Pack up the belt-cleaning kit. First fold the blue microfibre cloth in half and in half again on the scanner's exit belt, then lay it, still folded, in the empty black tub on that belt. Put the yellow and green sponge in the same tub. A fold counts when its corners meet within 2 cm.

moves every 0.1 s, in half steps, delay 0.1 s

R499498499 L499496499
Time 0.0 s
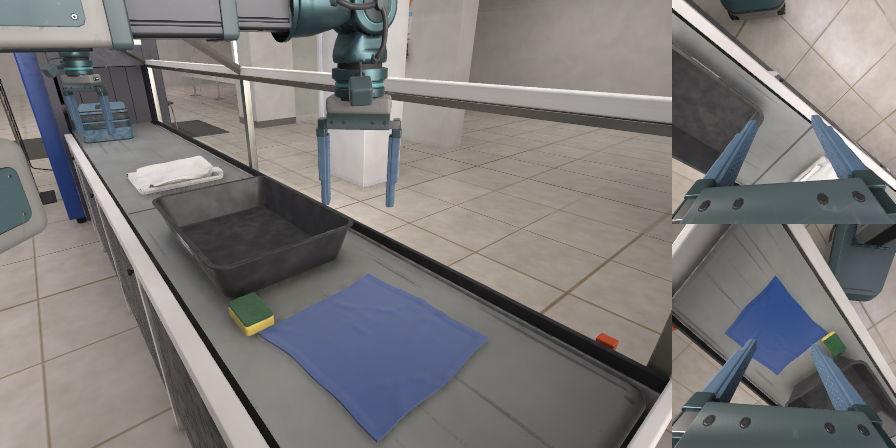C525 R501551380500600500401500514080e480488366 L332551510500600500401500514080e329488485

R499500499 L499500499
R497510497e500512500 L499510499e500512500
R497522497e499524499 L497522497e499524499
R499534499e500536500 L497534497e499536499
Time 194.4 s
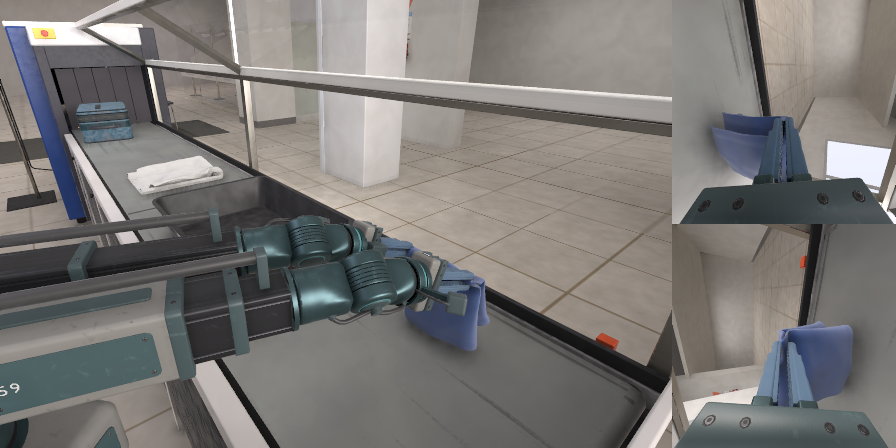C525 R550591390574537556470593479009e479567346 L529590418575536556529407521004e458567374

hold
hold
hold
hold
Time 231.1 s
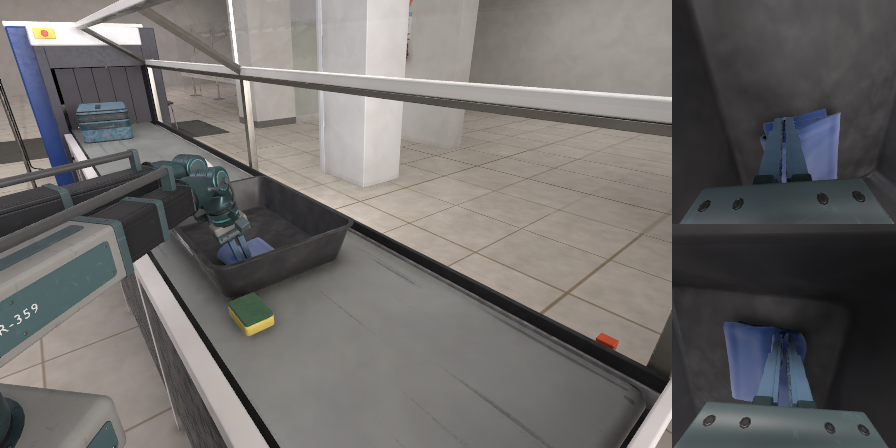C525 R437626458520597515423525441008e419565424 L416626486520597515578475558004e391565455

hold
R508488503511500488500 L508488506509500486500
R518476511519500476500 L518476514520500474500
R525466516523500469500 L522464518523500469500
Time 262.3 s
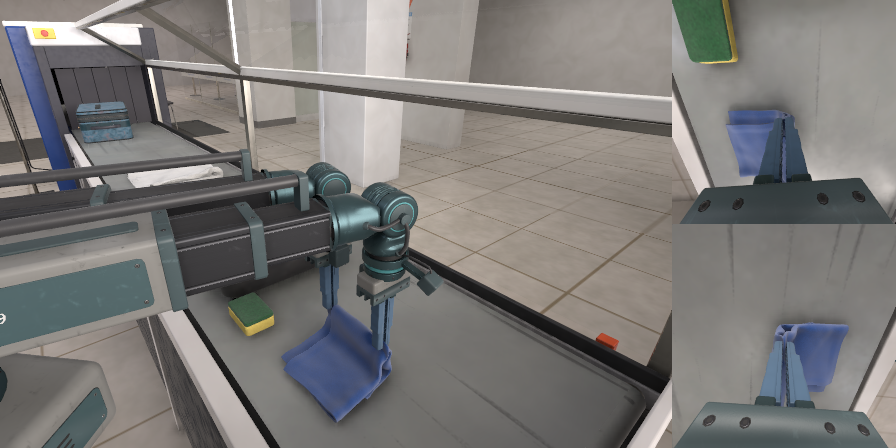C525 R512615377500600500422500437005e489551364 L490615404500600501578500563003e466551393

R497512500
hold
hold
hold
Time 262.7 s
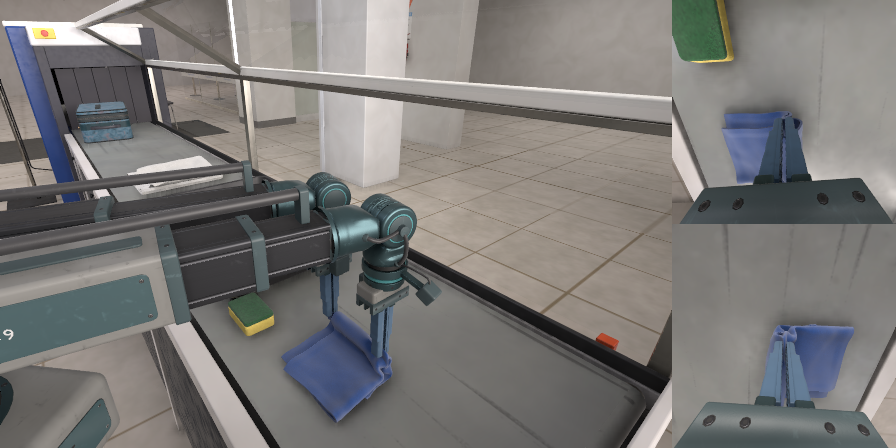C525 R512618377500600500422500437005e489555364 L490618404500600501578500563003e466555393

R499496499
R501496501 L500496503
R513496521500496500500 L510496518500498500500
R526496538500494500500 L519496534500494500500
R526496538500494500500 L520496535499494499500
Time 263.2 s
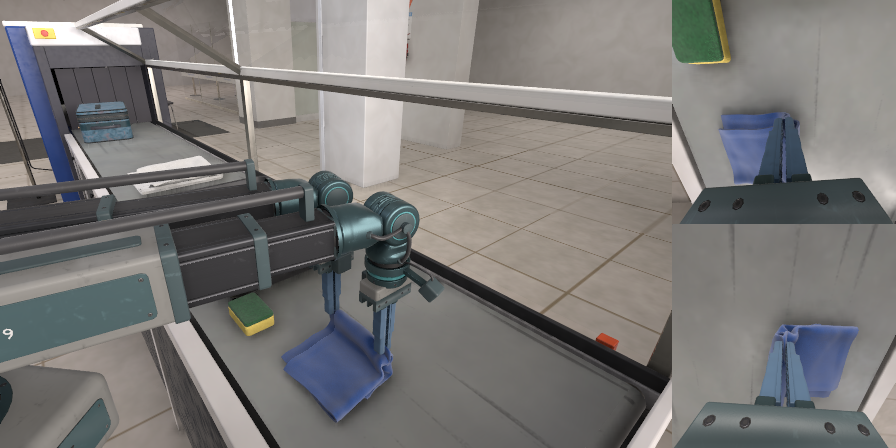C525 R514618380500600500423500436005e490555366 L491618406500600501577500564003e467555394

R518496527501496499500 L514496525499496499500
R506496513 L505496512501498499500
hold
R499496499 L499496499
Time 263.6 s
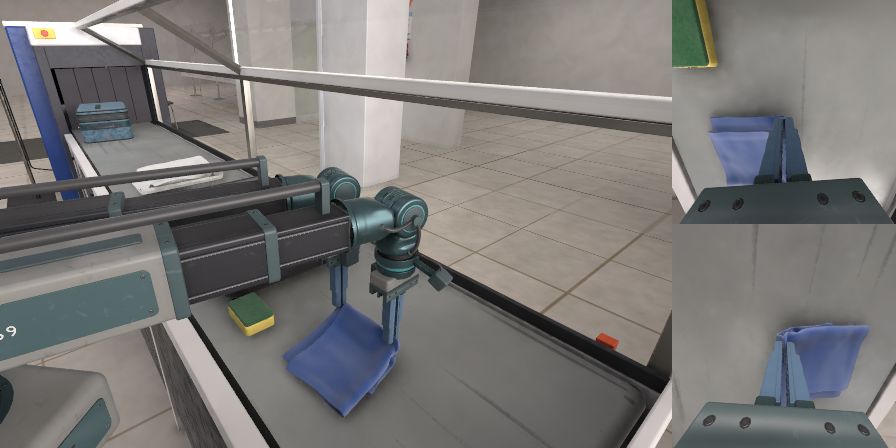C525 R517618385500600501425500434005e495555372 L494618411500600500575499566003e471555400

L499496499
R499496499
R499498499 L499498499
R499508499499498499500e501514501 L499510499e503514500
R499524499e501530501 L497526500e503530500
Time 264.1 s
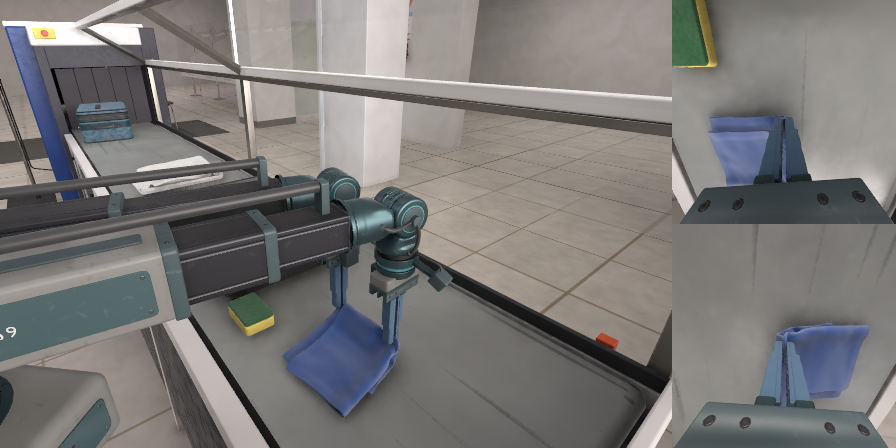C525 R517619385500600500425500434005e495556372 L494619411501600501575499566003e471556399

R497536500500500500500e501540501 L497536500e501540501
R497536500e503540500 L497536500e501540501
R499524499e501528499 L499524499e504528502
hold
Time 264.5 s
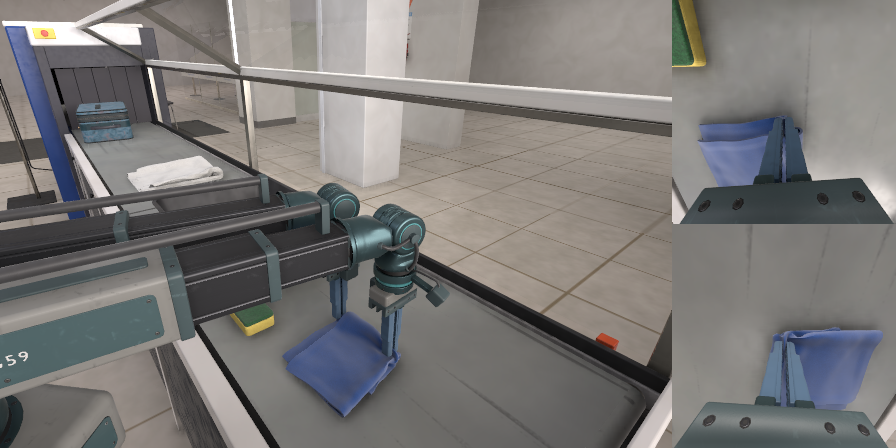C525 R517627385500600500425500434005e495564372 L494627411501600501575499566003e471564400

hold
hold
hold
R514496519500496500500 L510496518500496500500
R526496538500494500500 L519496534500492500500
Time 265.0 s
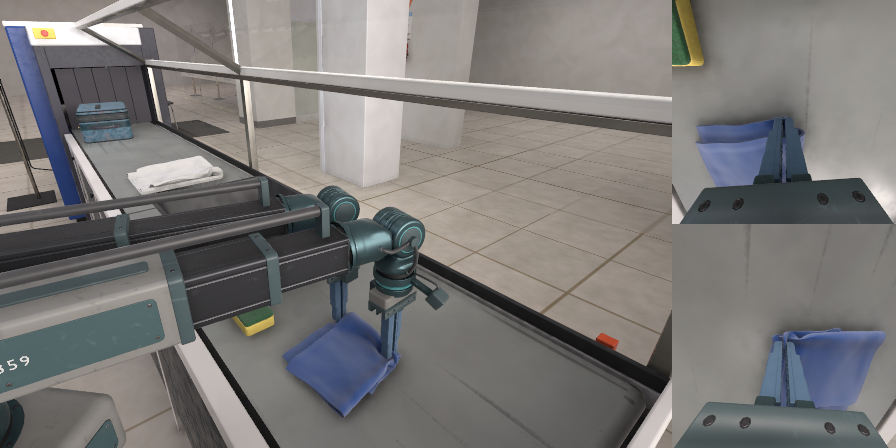C525 R517627385500600500425500434005e495564372 L494627411501600501575499566003e471564399

R526498541500494500500 L519498534
R518496529501494499500 L511496522500496500500
R509494513 L505496512
hold
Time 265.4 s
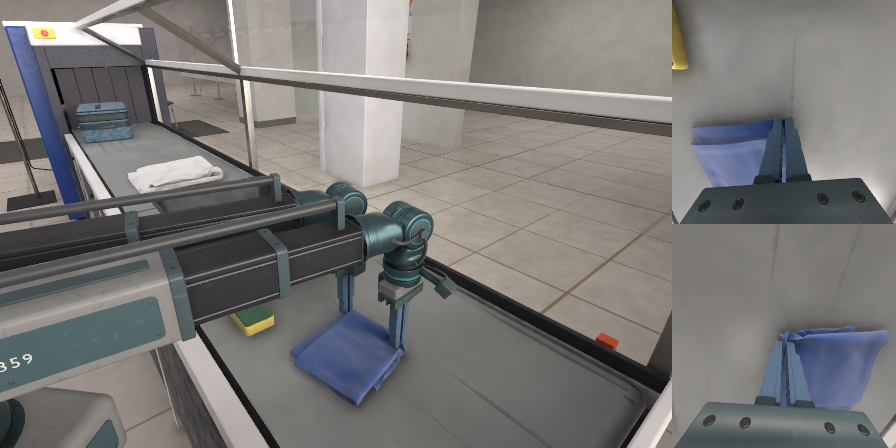C525 R522627392500600500428500430005e501564379 L498627417500600500572500569003e475564406

R500496500
L497496500
R500496500499500499529 L497496500500500500530
hold
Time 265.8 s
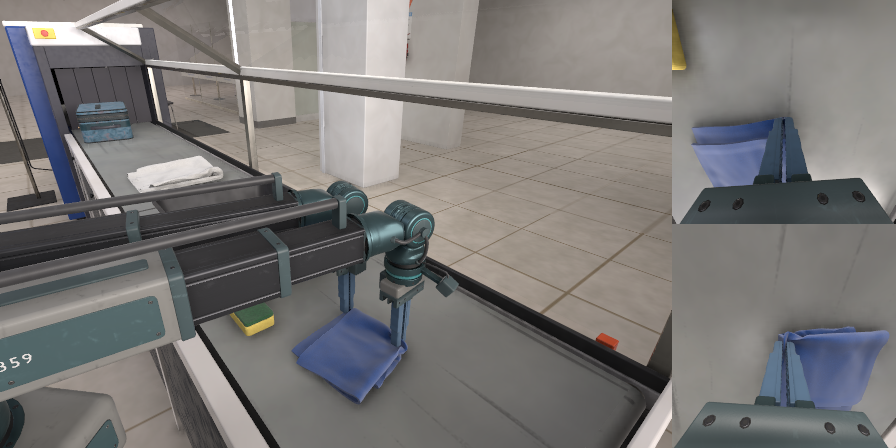C525 R522627393500600500428500430005e501564379 L498627418500600500572500569003e475564406

hold
hold
hold
hold
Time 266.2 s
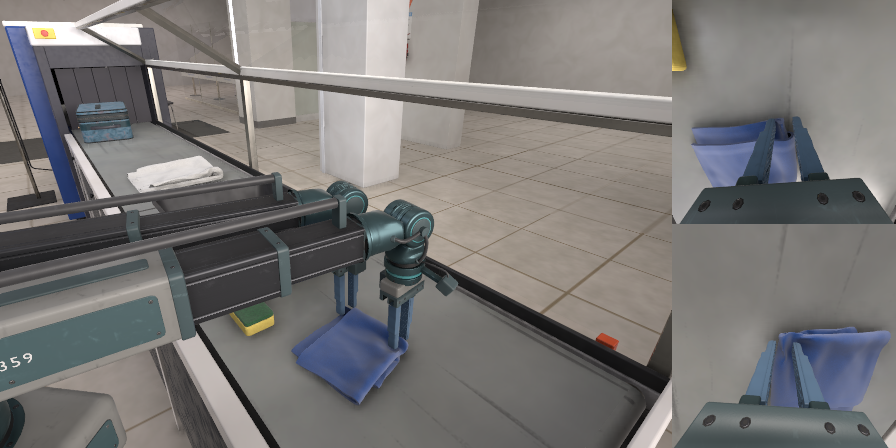C525 R523627393500600500428500430030e501564379 L498627418500600500572500569032e475564406

hold
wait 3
L500496497
R497496497
hold
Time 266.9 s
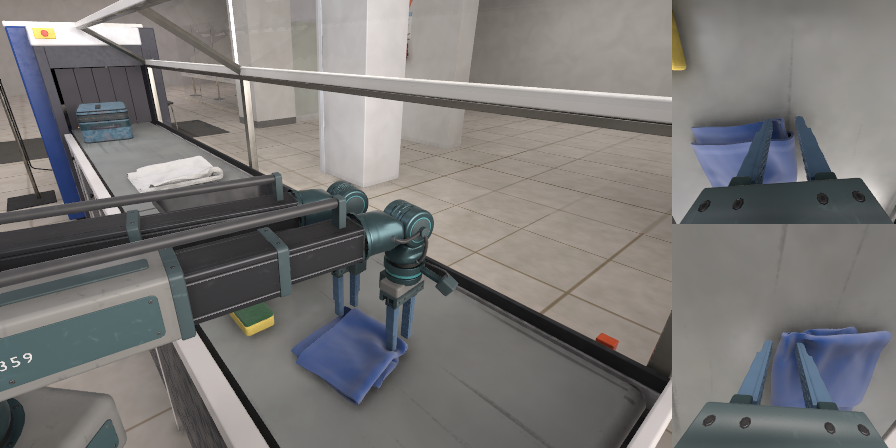C525 R522627393500600500428500430034e500564379 L498627418500600500572500569033e475564406

hold
hold
R499490499 L499490499
R499478499e503482497 L499478499e501482499
R499460499e503468497 L499462499e501468499
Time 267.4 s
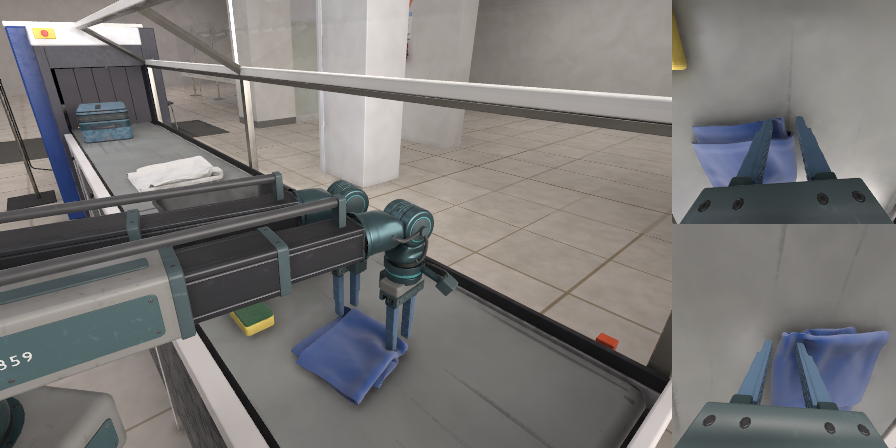C525 R522626393500600500428500430034e500564379 L498626418500600500572500569033e475564406

R499448499e501458499 L499448499e501458499
R499446499e501454499 L497446500e501454499
R499452499e501456499 L497452500e501456499
R499466499e501470499 L499466499e501470499
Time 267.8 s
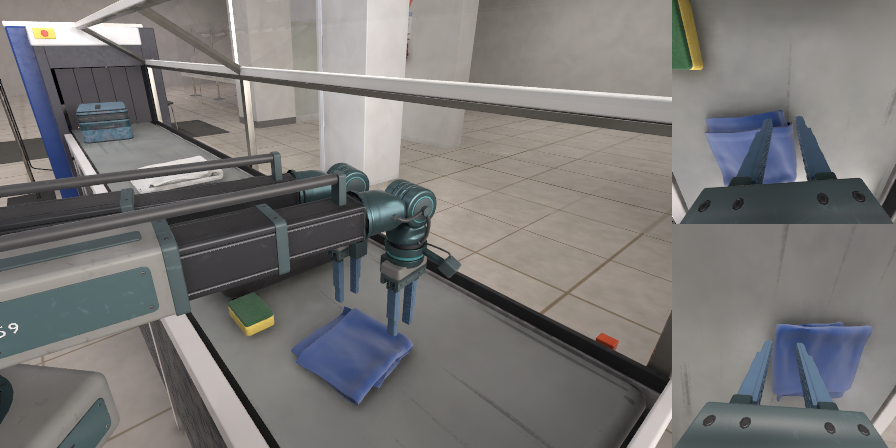C525 R523617392500600500428500430034e501555379 L498617418500600500572500569033e476555406

hold
L499496499
hold
hold
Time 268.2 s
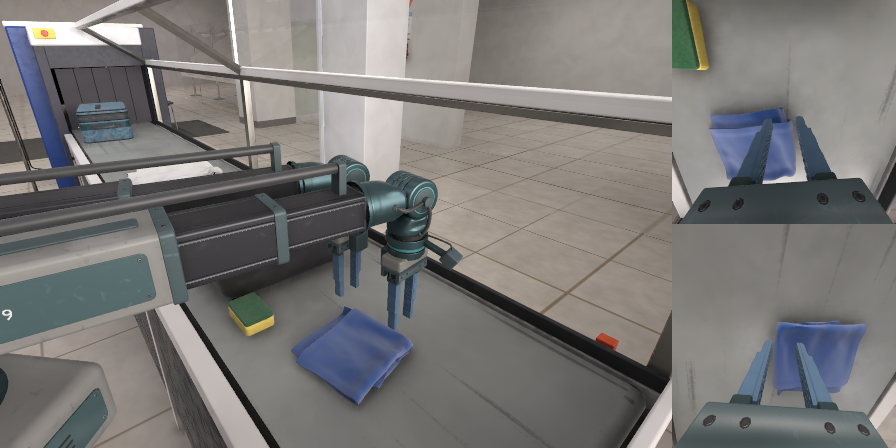C525 R523615392500600500428500430034e501552379 L498615418500600500572500569033e476552406

R482494471510500491506 L480496462500500500494
R468492440520500480500 L464496425
R459486424524500476500 L455494407
R462484427524500476500 L456496411501500499494
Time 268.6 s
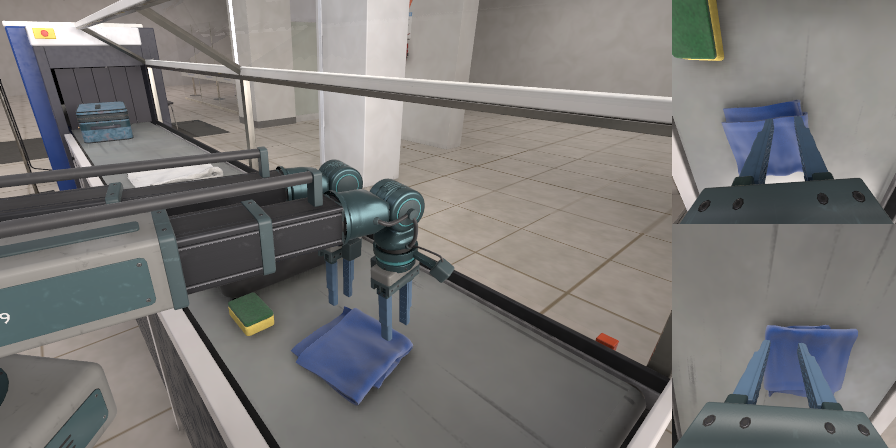C525 R519614384509599509429513431040e493552369 L494615407500600500572500569027e472552399

R465480430523500477500 L459498411
R464476433520500477500 L459496414500500500494
R471478446517500480500 L467496430
R480482462512500487500 L477496453499500501495
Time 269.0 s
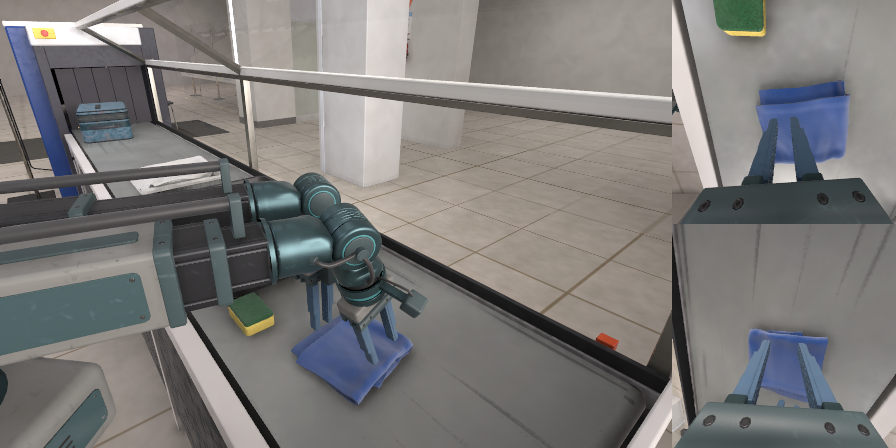C525 R511610370526593525433536435040e474552347 L485615389501600501572499569018e462552381

R491490481 L487498477
R498494494501500499500
hold
L500496500
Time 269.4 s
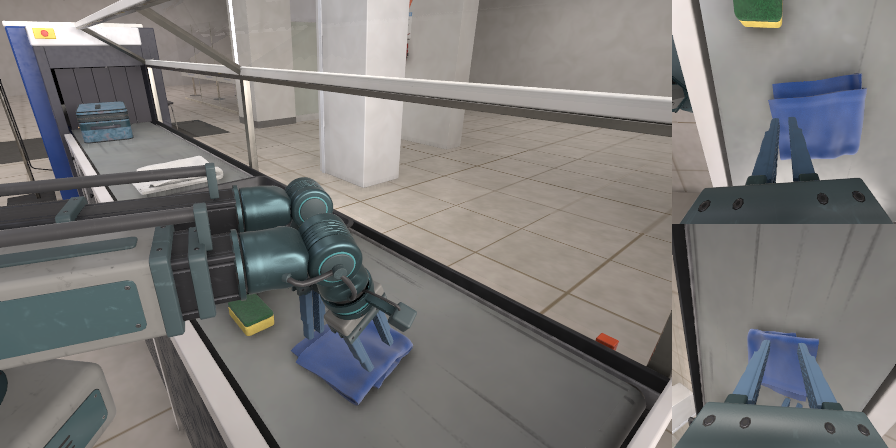C525 R510609366529591529435541437040e467552340 L483615385500600500572500569013e459552376

R497498500 L500498500
R497506500e500510500 L499506499e501510499
R497522500e500526500 L497522500e500526500
R499540499e501538501 L497540500e500538500
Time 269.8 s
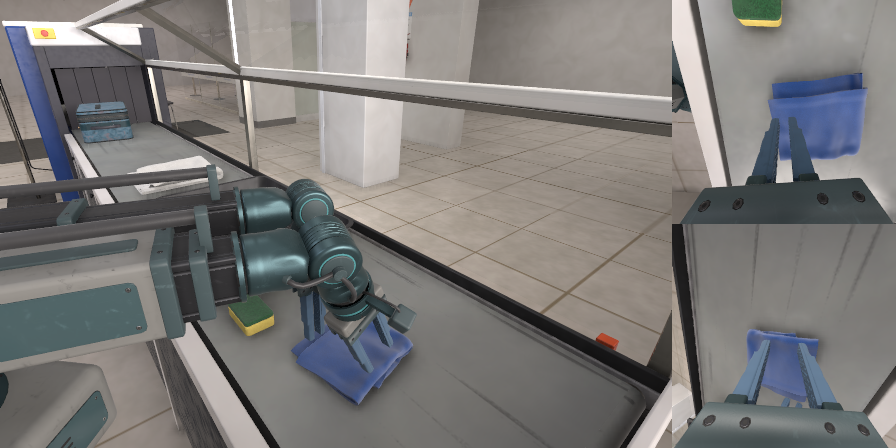C525 R510610366529591529434541437040e467552340 L483616385500600500572500569013e459552376

R499548499e504546502 L500550500e500546500
R499550499e503546503 L500550500e501546499
R497542500e500544500 L499544499e500544500
R499530501e497536497 L497532500e499536499
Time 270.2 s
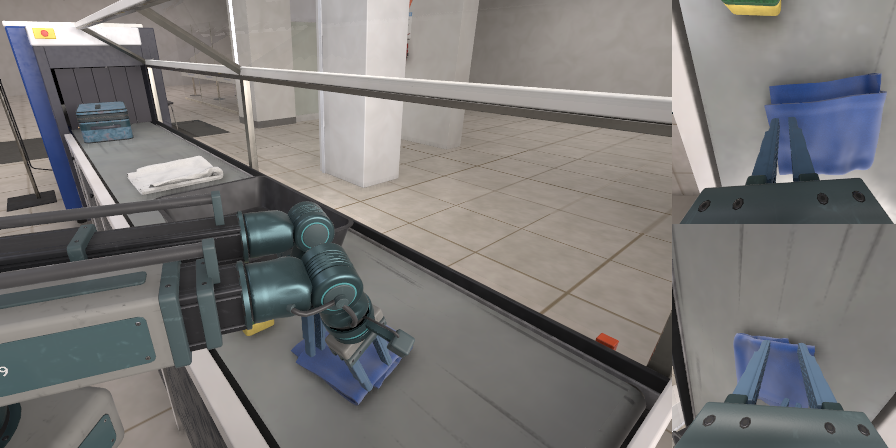C525 R510621366529592528434540436040e468562340 L483626385500600500572500569013e459562376

hold
hold
hold
hold
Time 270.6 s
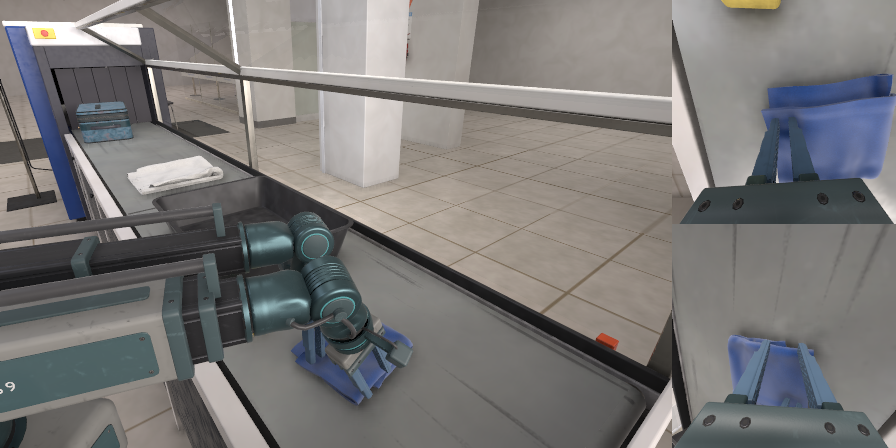C525 R510624366529591529434541436040e467566340 L483629385500600500572500569013e459566376

L497496508
L497496518
L497496524
L497498527
L497496524
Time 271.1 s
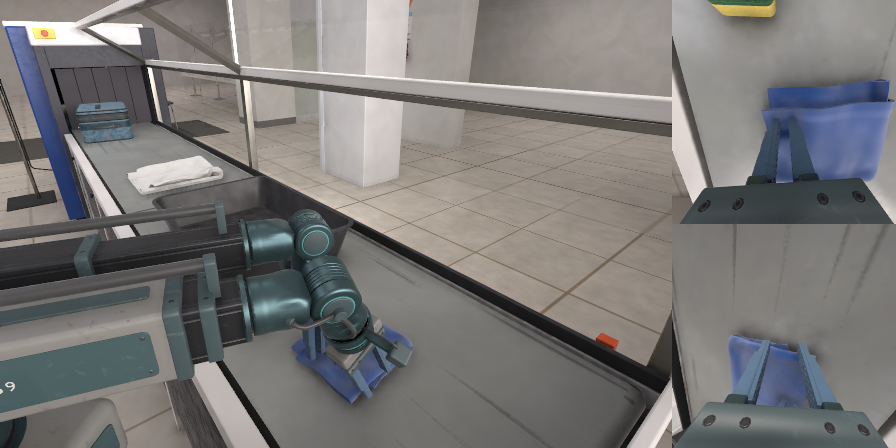C525 R510624366529591529434541437040e467566340 L483629388500600500572500569012e459566379

L499496523
L497496518
L496496514
L498496507
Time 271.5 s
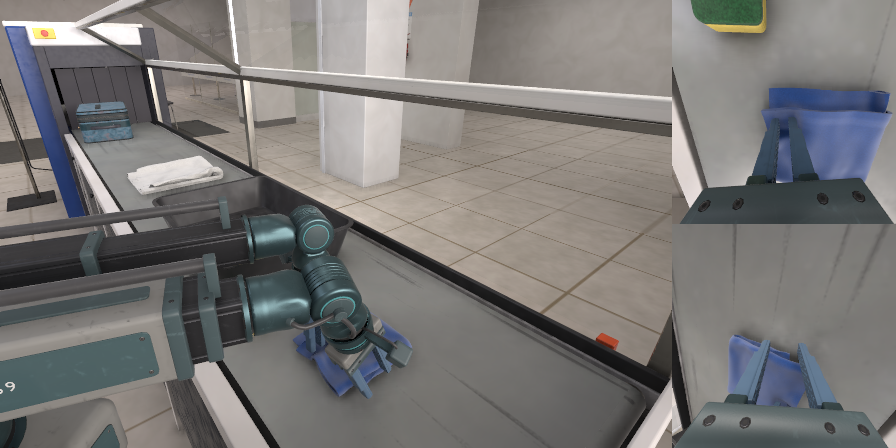C525 R510624366529591529434541436040e467566340 L483629392500600500572500569012e459566383

hold
hold
hold
R499492499 L499494501
R499484499e500488500 L499484501e500488500
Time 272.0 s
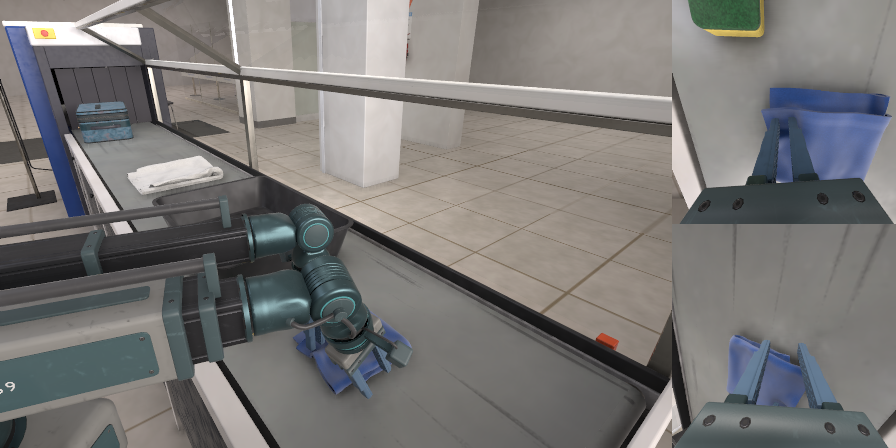C525 R510624366529591529434541436040e467566340 L483629393500600500572500569012e459566383

R497476500e500480500 L499476501e500480500
R497478500e500482500 L499480499e500482497
hold
hold
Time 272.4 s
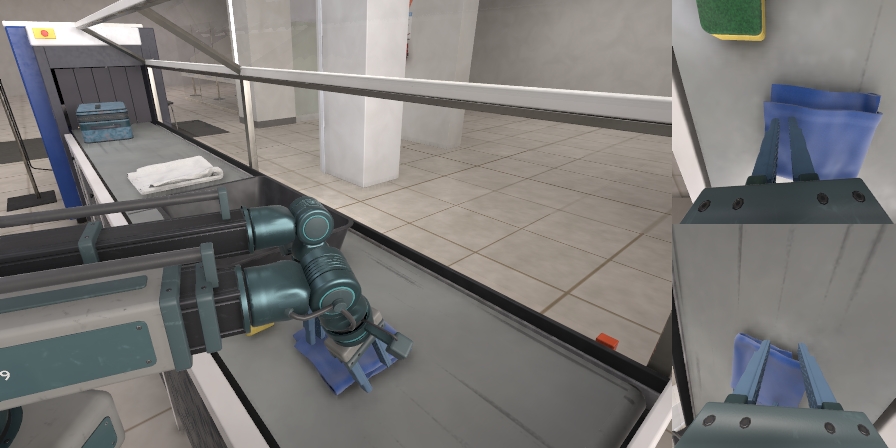C525 R509620366529591529434541437040e467563340 L483626393500600500572500569013e459563384

hold
hold
L495496497500512500516
L492496494500524500500
L492496494501520499500
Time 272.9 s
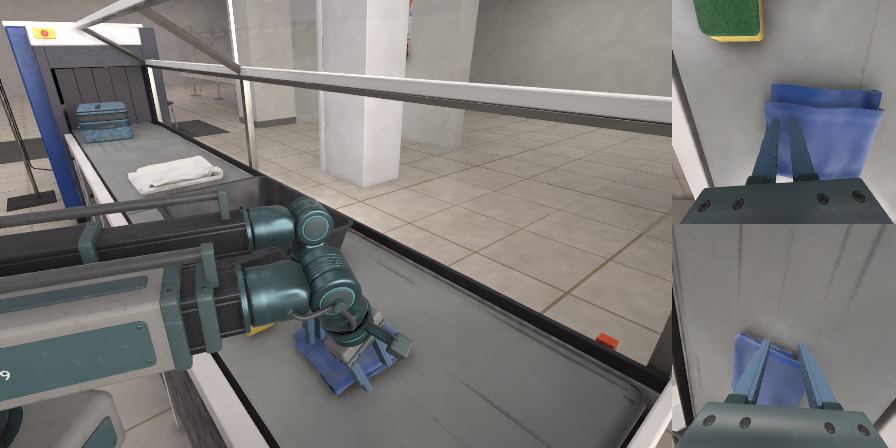C525 R509620366529591529434541437040e467563340 L482626393500600500576500565013e459563383

hold
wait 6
L499496501
hold
L499496501
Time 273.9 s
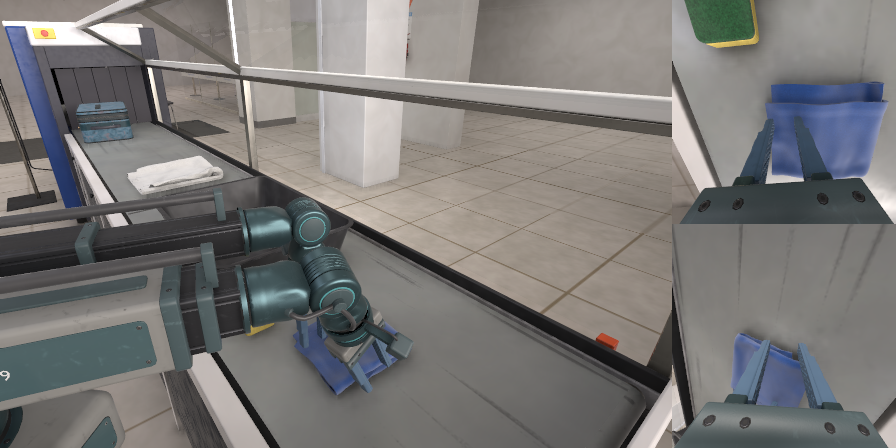C525 R509620366529591529434541437040e467563340 L482626393501600501580499560029e458563383

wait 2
R500500500 L497500500
R499510499e500514500 L497510500e501514501
R497518500e500522500 L499518499e501522501
R497514500e500518500 L500516500e504518502
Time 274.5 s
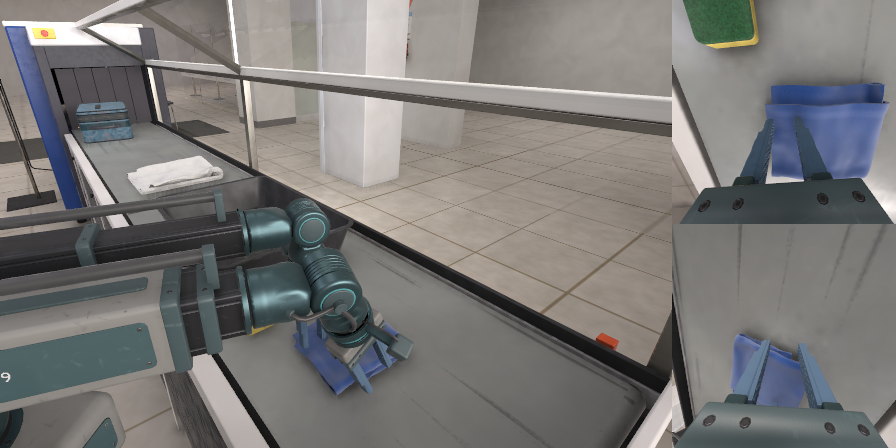C525 R510621366529591528434541436040e467564340 L481627393501600501580499560029e458564383

hold
hold
R500496500
hold
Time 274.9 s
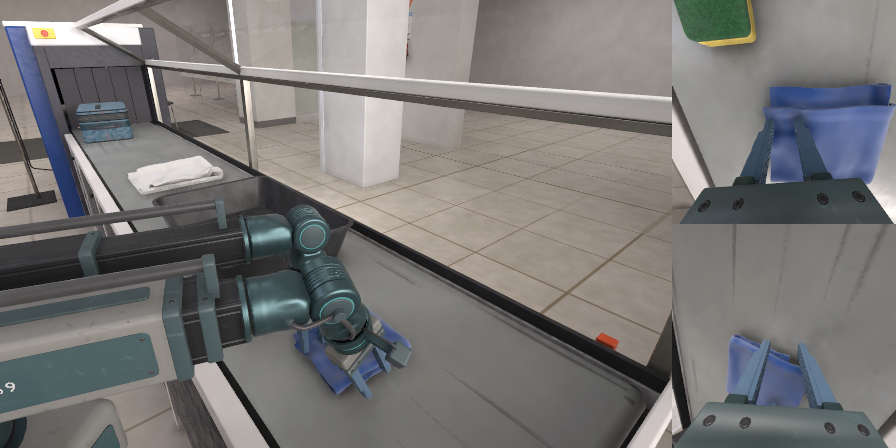C525 R509624366529591529434541437040e467566340 L482629393501600501580499560029e458566383

hold
L499498499499500501494
hold
hold
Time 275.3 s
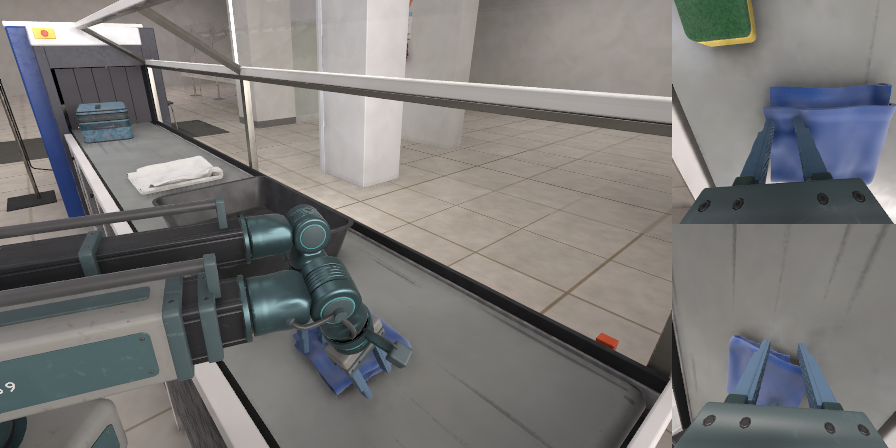C525 R510624366529591529434541437040e467566340 L482629393500600500580500560029e458566383

hold
hold
hold
L497498500500500500494
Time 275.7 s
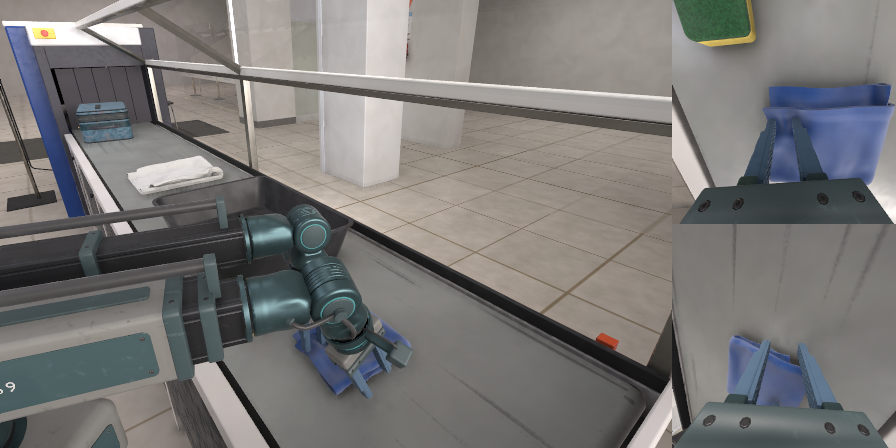C525 R510624366529591529434541437040e467566340 L482629393500600500580499560023e458566383

hold
L496496498500500500494
hold
L497496497499500501496
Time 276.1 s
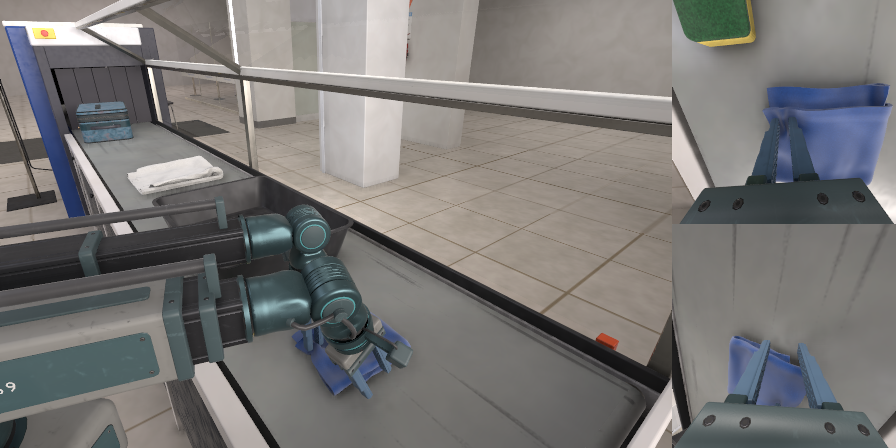C525 R510624366529591529434541437040e467566340 L482629393501600501580499560013e458566383

hold
L499498499500500500497
hold
hold
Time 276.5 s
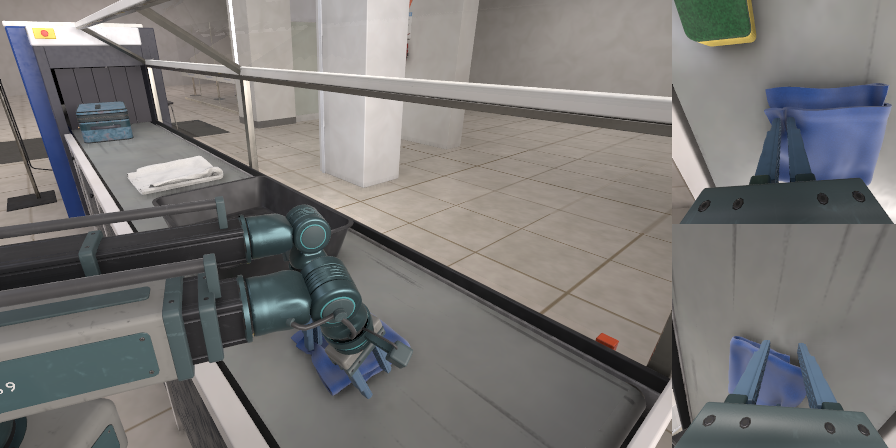C525 R510624366529591529434541437040e467566340 L482629393500600501580499560008e458566383

hold
L497498500500500500497
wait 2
L499496499
R499488499e500492500 L499488499e501492501
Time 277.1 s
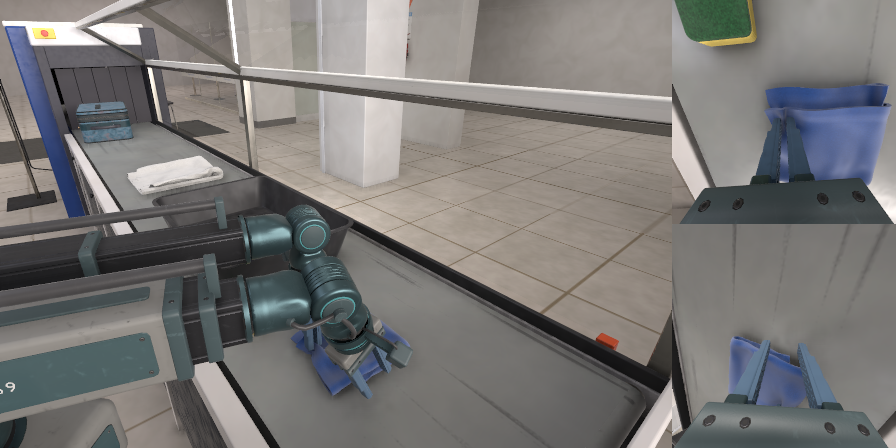C525 R510624366529591529434541437040e467566340 L482629393500600501580499560007e458566383

R499472499e500476500 L499474499e501476501
R497460500e500464500 L497460500e501464501
R497460500e500464500 L497460500e501464501
R497470500e500474500 L499472501e503474503
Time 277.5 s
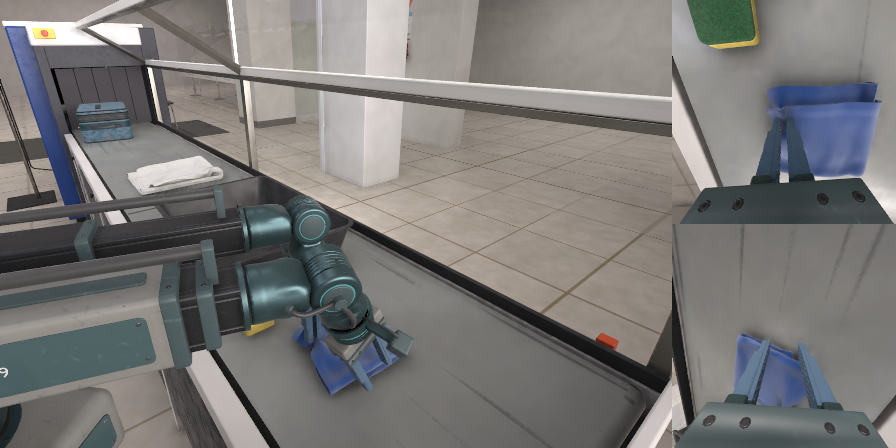C525 R509617366529591528434541436040e467560340 L481623393500600501580499560007e458560383

hold
hold
L499498499
hold
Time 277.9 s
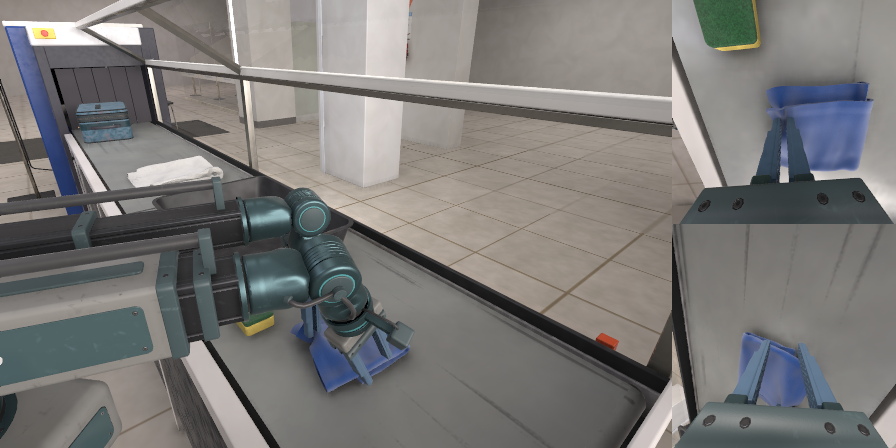C525 R509616366529591529434541437040e467559340 L482622393500600501580499560007e458559383

R499496499
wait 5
R499486501e500490500 L497486500e501490501
R499472501e500476500 L497474500e501476501
R499466499e500470500 L499468499e501470501
R499474499e500478500 L499474499e503478500
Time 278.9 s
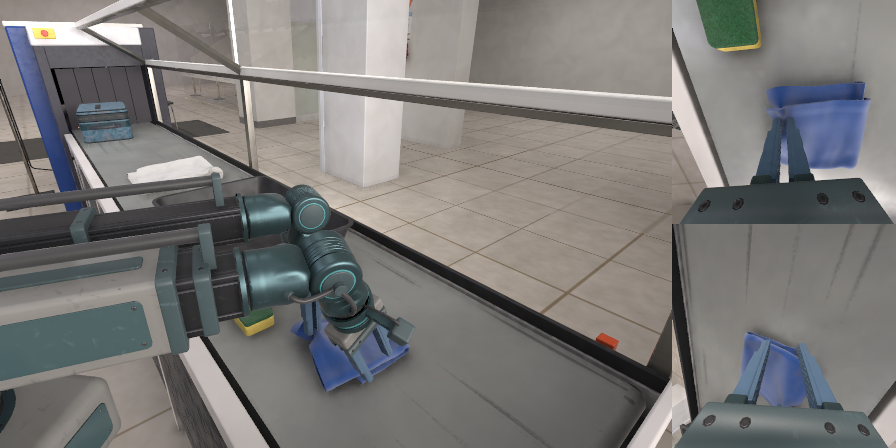C525 R510613366529591529434541437040e467555340 L482619393500600501580499560007e458555383

hold
hold
hold
hold
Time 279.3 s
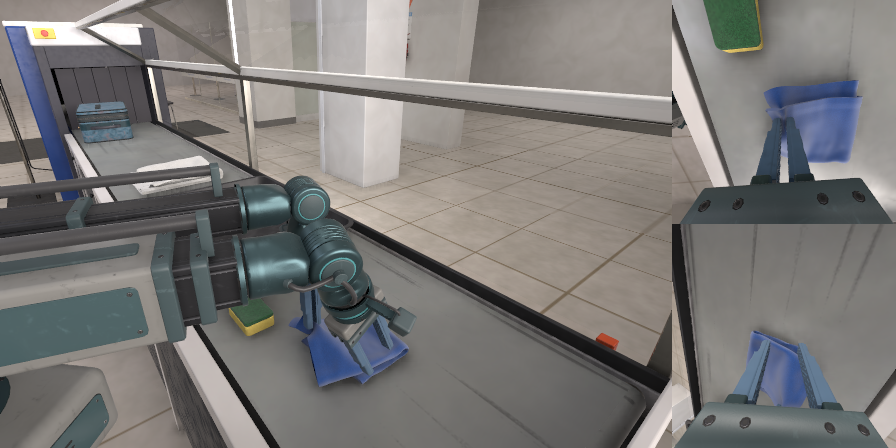C525 R510611366529591528434541436040e467554340 L482617393500600501580499560007e458554383

R497498500 L497498500
R497506500e499510499 L497506500e501510501
R499522499e500526500 L500522500e501526501
R499538499e501538501 L500538500e504538502
R499546499e501546501 L499546499e501546501
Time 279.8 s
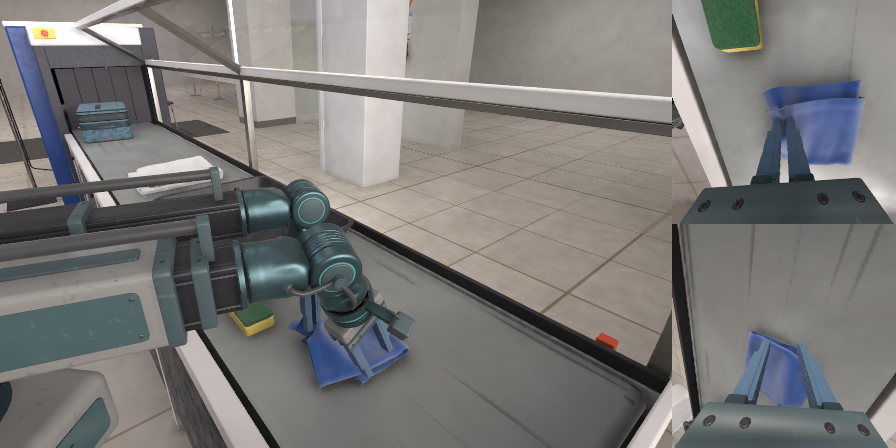C525 R510614366529591528434541436040e467556340 L482619393500600501580499560007e458556383

R497542500e500546500 L497544500e501546501
R497532500e499536499 L499532499e501536501
Re500518500 L499514499e501518501
Le501504501
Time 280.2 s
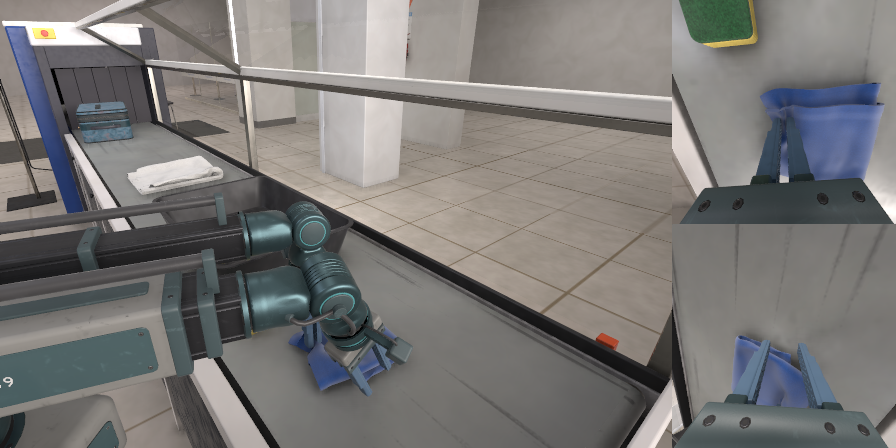C525 R509623366529591529434541436040e467566340 L482629393500600501580499560007e458566383

R500496500
hold
hold
L500498500500500500523
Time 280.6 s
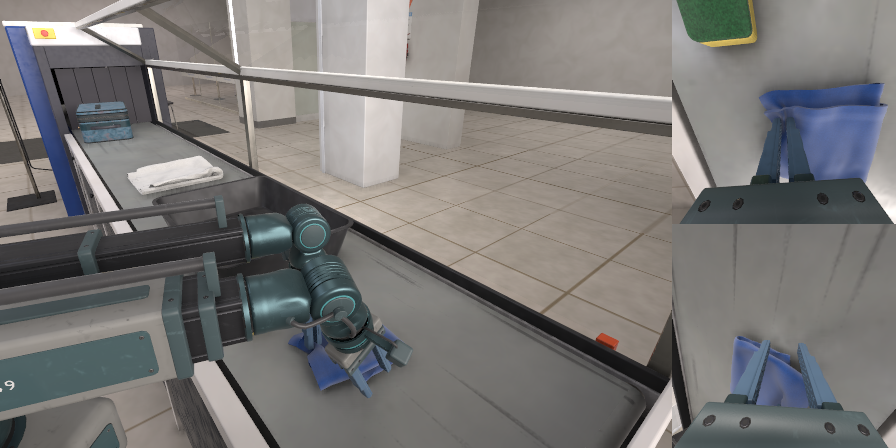C525 R510623366529591529434541436040e467566340 L482629393500600501580499560007e458566383

hold
hold
hold
hold
hold
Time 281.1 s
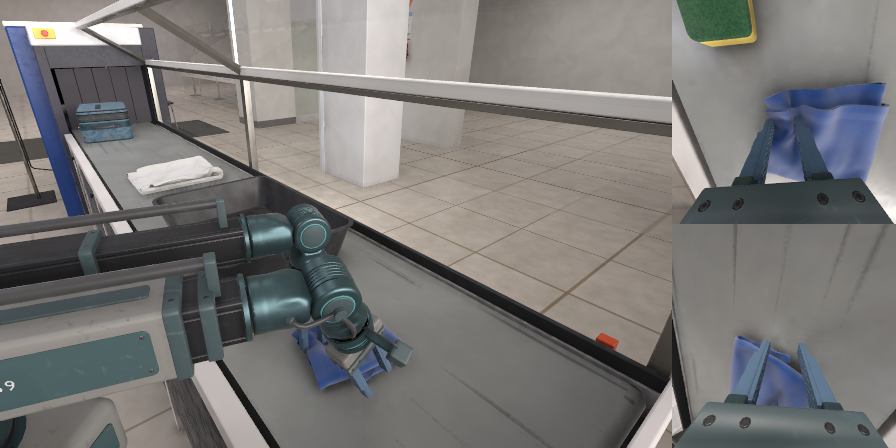C525 R510623366529591528434541436040e467566340 L482629393500600501580499560030e458566383

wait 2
R499492499 L497494500
R499482499e500484500 L497482500e500484503
R497468500e500472500 L500468500e501472501
R497462500e500466500 L500462500e501466501
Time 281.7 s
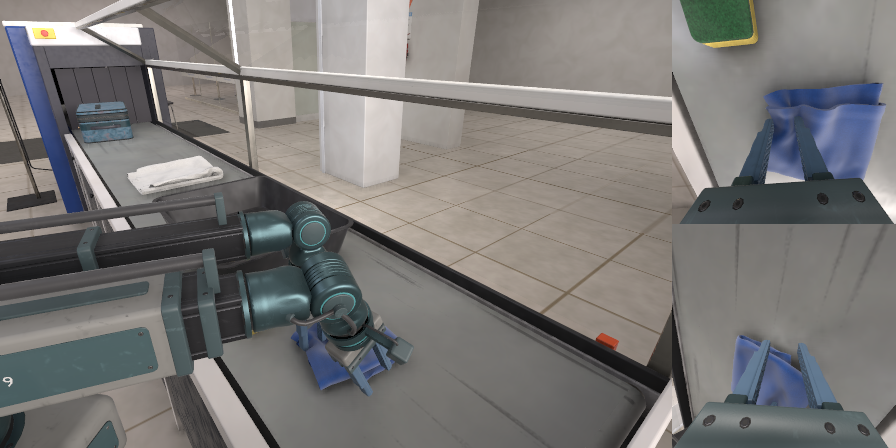C525 R510620366529591528434541436040e467563340 L482626393500600501580499560030e458563383

R497468500e500474500 L499470499e501474501
hold
hold
R500498500 L497498500
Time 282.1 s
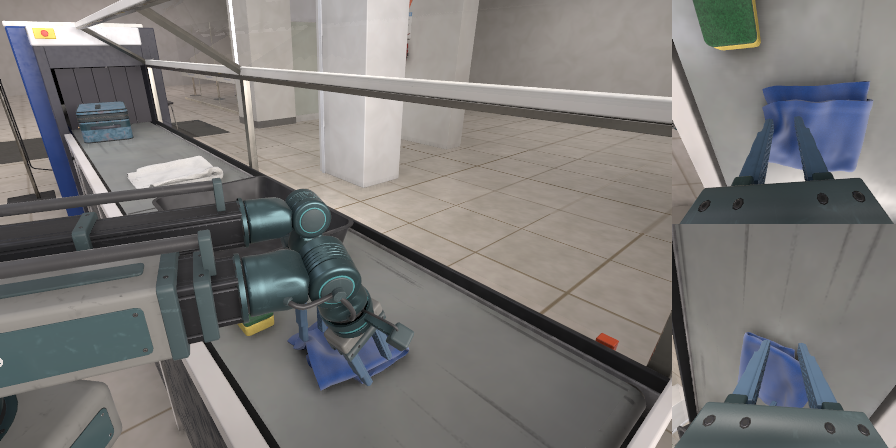C525 R509617366529591529434541437040e467559340 L482622393500600501580499560030e458559383

hold
hold
hold
R499496499 L499496499500498500500
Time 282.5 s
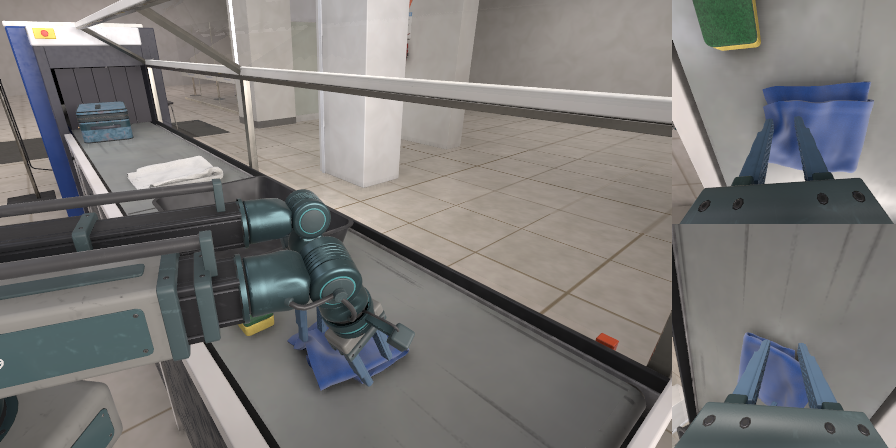C525 R510617366529591529434541437040e467559340 L482622393500600501580499560030e458559383

R502496496 L499496499499484499500
R503496495 L497496500499470499500
R505496493 L496496501500464500500
R505496493 L497496500500464500500
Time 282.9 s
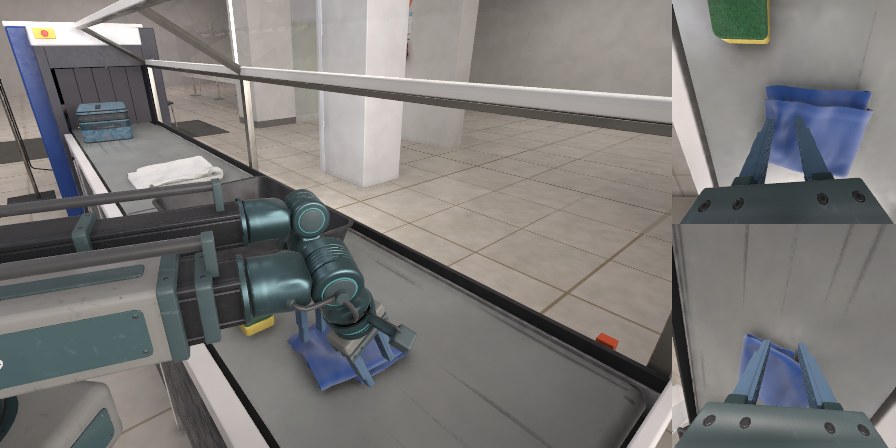C525 R510617366529591529434541437040e468559339 L481622393501600500570499571030e458559383

R506496492 L497496500500464500500
R506496492 L497496500500464500500
R507496493 L497496500500464500500
R506496495 L497496500500464500500
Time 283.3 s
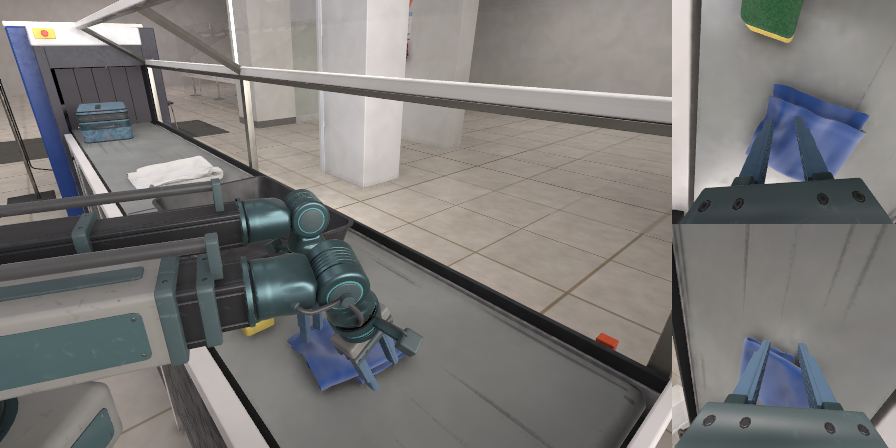C525 R512617364529591529434541437040e469559338 L481622393500600501549499587030e457559383

R505496493 L497496500500464500500
R505496493 L497496500500464500500
R505496493 L497496500499464499500
R505496493 L497496500499464499500
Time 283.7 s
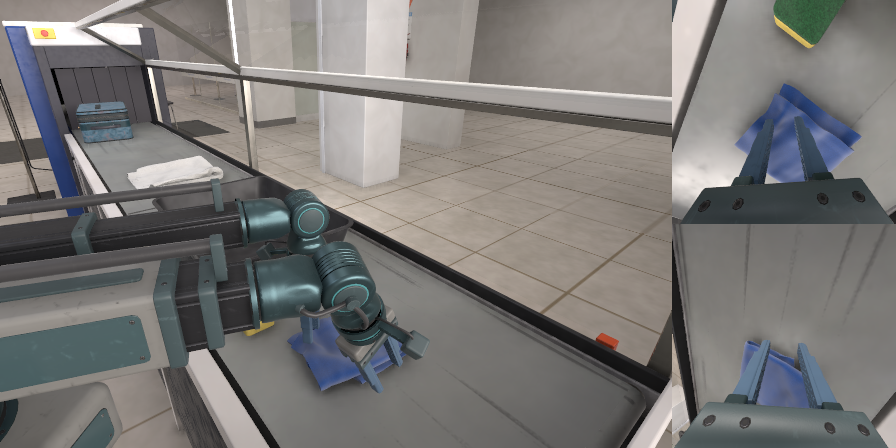C525 R513617363529591529434541437040e471559337 L481622393500600501523499597030e457559383

R506496492 L497496500500464500500
R506496492 L497496500500464500500
R505496493 L497496500500464500500
R505496493 L496496501500464500500
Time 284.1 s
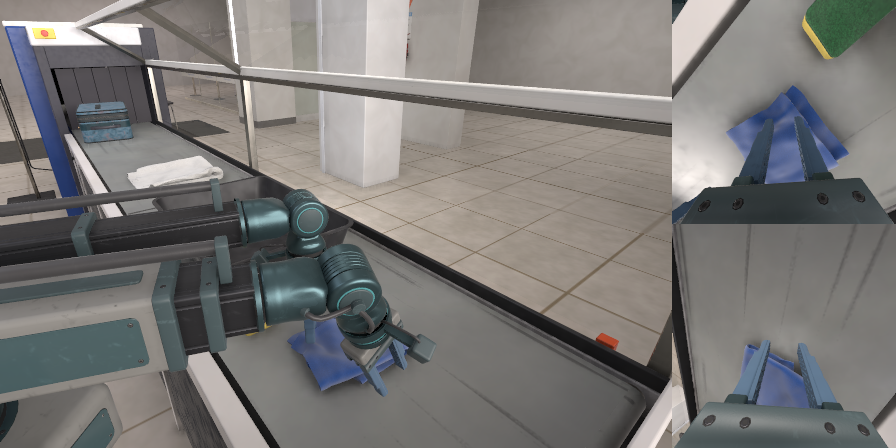C525 R515617361529591529434541437040e472559336 L481622393500600500496500600030e457559383

R506496495 L497496500500462500500
R506496495 L497496500500462500500
R505496493 L497496500500464500500
R506496492 L496496498499464499500
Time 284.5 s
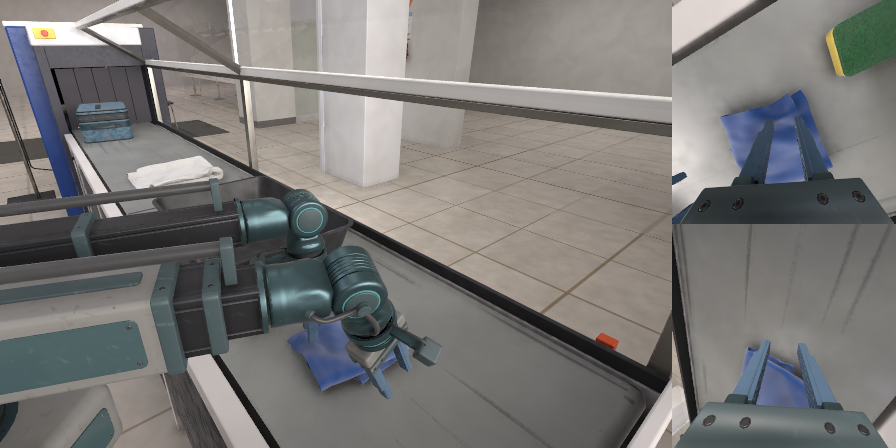C525 R517617360529591529434541437040e473559335 L480622393500600501469499595030e457559383

R506496492 L497496500499464499500
R505496493 L497496500500466500500
R503496495 L497496500500472500500
L497496500500480500500
